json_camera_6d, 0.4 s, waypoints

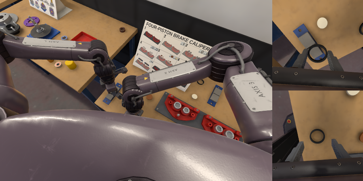R -10 133 636, 0 43 90, 54 -76 36, 72. L -135 -5 666, 0 43 90, 33 85 -41, 50. Base. Camera 697, 0 -43 -90
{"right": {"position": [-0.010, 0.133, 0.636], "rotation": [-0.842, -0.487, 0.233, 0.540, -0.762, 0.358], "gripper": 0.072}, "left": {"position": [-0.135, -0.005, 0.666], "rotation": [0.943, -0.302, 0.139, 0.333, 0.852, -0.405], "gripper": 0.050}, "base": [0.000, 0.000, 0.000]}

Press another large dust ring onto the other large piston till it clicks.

{"right": {"position": [-0.010, 0.135, 0.640], "rotation": [-0.842, -0.488, 0.231, 0.540, -0.762, 0.358], "gripper": 0.072}, "left": {"position": [-0.134, -0.004, 0.665], "rotation": [0.943, -0.302, 0.141, 0.333, 0.852, -0.405], "gripper": 0.042}, "base": [0.000, 0.000, 0.000]}
